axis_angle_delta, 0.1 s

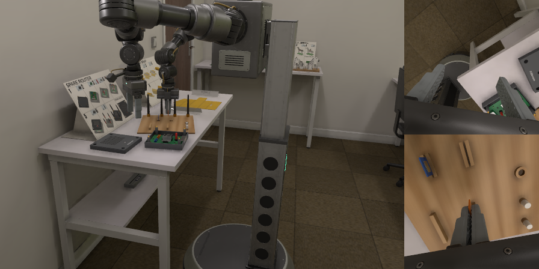R 455 -204 81, 0 0 -100, -96 -29 0, 3. L 370 349 238, 1 0 -100, 70 -71 0, 80. Base. Camera -196 1456 596, 25 -91 -34, -96 -28 2

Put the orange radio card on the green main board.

right position: -1.1 7.0 0.0; rotation: 0.00 0.11 -0.99 2.5; gripper: 0.0
left position: 0.0 0.0 0.0
base: 0.0 0.0 0.0
